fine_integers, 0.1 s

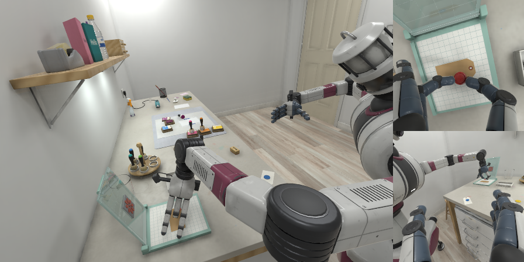R 531 -214 161, -1 100 -7, 100 1 -7, 126, tips 0 -75 145, 23 74 147, 0 74 147, -23 74 147. L 794 393 39, 24 20 -95, 44 -89 -8, 18, tips 0 22 129, 23 -94 136, 0 -14 131, -23 -93 137. Camera 461 718 541, 50 -75 -43, -86 -50 -11
53072,-21392,16118,-12789,-12143,-11191,12610,0,-7530,14509,2303,7363,14674,0,7363,14674,-2303,7363,14674,79372,39273,3932,-28919,-6594,-4177,1805,0,2176,12917,2303,-9413,13631,0,-1399,13055,-2303,-9339,13685

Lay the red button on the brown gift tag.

53095,-21392,16095,-12788,-12142,-11187,12610,0,-7528,14510,2303,7361,14675,0,7361,14675,-2303,7361,14675,79521,40391,2016,-28962,-6280,-4215,318,0,1989,12850,2303,-9811,13284,0,-1120,12940,-2303,-9717,13380
